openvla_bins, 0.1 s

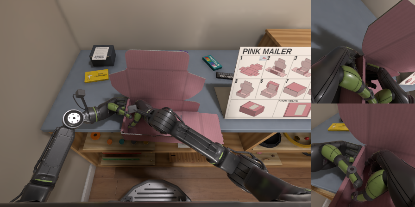R -105 56 632, -61 46 64, 1 -81 59, 54, tips 15 0 124, 12 94 125, 6 44 74, -10 41 65, -21 39 59. L -98 16 616, 99 14 10, 1 54 -84, 78, tips 14 18 120, 15 -105 123, 6 -44 74, -10 -40 66, -21 -39 60. Base. Head 0 54. Camera 571, 0 -59 -81

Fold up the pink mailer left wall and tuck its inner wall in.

124 128 128 128 128 128 145 128 128 128 128 128 128 128 128 128 128 128 128 128 128 128 124 127 128 124 128 128 195 128 128 128 128 128 128 128 128 128 128 128 128 128 128 128 128 128 128 128 128
